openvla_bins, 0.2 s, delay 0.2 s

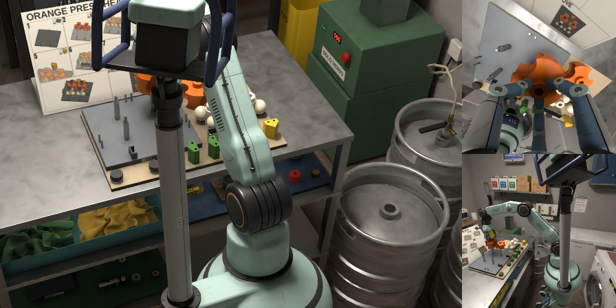R -220 -250 2065, -4 73 69, 92 -23 31, 24, tips 0 -19 147, 17 10 146, -18 11 146. Base. Camera 1444, 4 -73 -69

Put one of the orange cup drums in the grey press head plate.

128 133 132 128 128 128 16 128 128 128 128 128 128 128 128 128 128 128 128
